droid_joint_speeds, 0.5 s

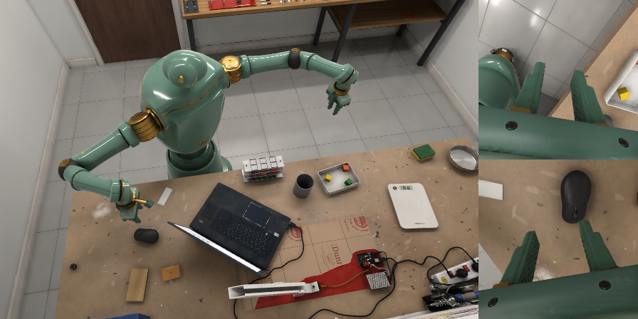R joints 134 103 -100 125 -136 138 -79, 338 -468 947, 1 2 -100, 76 -65 0, 46. L joints 106 62 -72 73 139 -140 -43, 553 483 980, 0 0 -100, 95 -30 0, 31. Torso joints 207. Base. Camera 917 -484 2036, -38 37 -85, 69 72 0

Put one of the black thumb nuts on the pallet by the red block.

[-0.43, 0.26, 0.22, -0.57, -0.01, -0.32, -0.61, 0.58, 0.03, 0.00, -0.05, 0.00, -0.01, 0.04, -0.03, 0.72, 0.001, 0.000, 0.000, 0.000]
